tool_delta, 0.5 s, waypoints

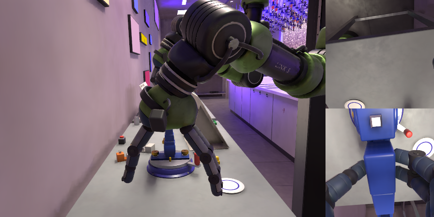R 13 94 890, 3 100 -3, 100 -3 -1, 26, tips 0 -21 144, 12 22 146, -12 22 146. L 5 182 364, 0 100 0, -96 0 27, 126, tips 0 75 145, 12 -74 147, -12 -74 147. Base. Camera 415, -1 18 98, 100 4 0

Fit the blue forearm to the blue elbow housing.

R501500506500500500485t500524490i500478491m500477490 L500500500 B500500500
